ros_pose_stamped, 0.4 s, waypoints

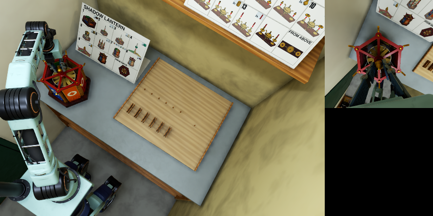R 445 349 240, -1 0 -100, 69 -73 0, 26. Base. Camera 156 -275 1321, 34 9 -93, 53 -84 12
pose: {position: {x: 0.4454, y: 0.3486, z: 0.2402}, orientation: {x: 0.929, y: 0.369, z: -0.006, w: 0.000}}
gripper: {position: 0.0264}
base: {forward: 0.0000, left: 0.0000, turn_left: 0.000}

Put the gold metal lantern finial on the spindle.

pose: {position: {x: 0.4464, y: 0.3484, z: 0.2392}, orientation: {x: 0.997, y: -0.083, z: -0.005, w: 0.002}}
gripper: {position: 0.0000}
base: {forward: 0.0000, left: -0.0001, turn_left: 0.000}
